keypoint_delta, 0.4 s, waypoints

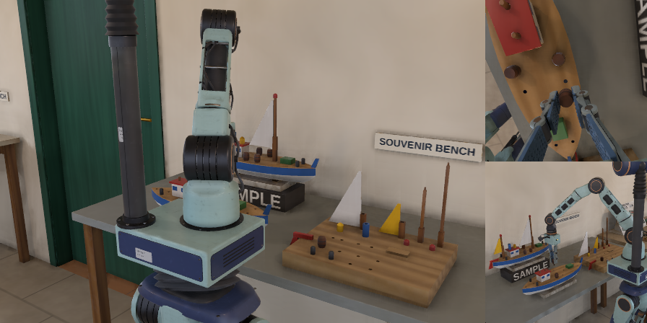R -78 484 1587, 1 100 -1, 57 0 82, 23. Base. Camera 609, 0 26 97, 100 1 0

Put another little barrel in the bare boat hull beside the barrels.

R496516504503501511492500495 B500500500
